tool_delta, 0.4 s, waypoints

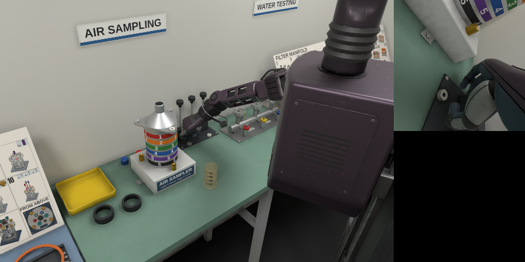R -24 674 994, -20 94 28, -89 -5 -46, 15, tips 14 20 91, 14 59 92, 6 36 62, -9 34 56, -18 33 50. Base. Camera 1487, 1 54 84, 100 -1 0

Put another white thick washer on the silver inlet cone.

R512501529500499499501t500499500i500501500m500501500l500500500 B500500500
